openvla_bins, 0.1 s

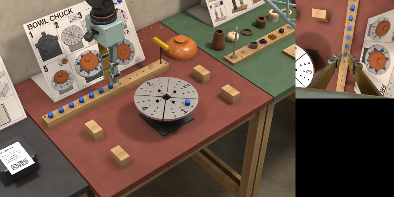R -135 -84 1791, 5 76 64, -61 -49 62, 29. Camera 1192, -3 -76 -65

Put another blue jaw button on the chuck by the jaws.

128 128 128 128 128 128 42
